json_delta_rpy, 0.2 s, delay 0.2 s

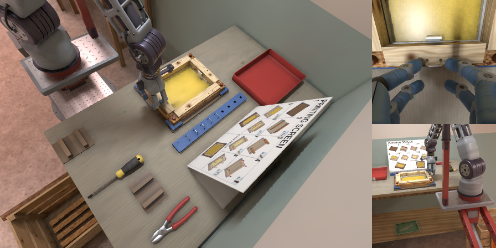R 692 191 891, -1 0 -100, 100 0 -1, 32, tips 18 -24 146, 18 24 147, -18 24 146, -18 -24 147. Base. Camera 1036 -15 1505, -27 35 -90, 65 75 10

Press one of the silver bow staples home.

{"arm": {"grip": 0.17, "thumb": {"thumb_x": 0.0, "thumb_y": 2.0, "thumb_z": 0.0}, "index": {"index_x": 0.0, "index_y": -2.0, "index_z": 0.0}, "middle": {"middle_x": 0.0, "middle_y": -1.0, "middle_z": 0.0}, "ring": {"ring_x": 0.0, "ring_y": 1.0, "ring_z": 0.0}}}
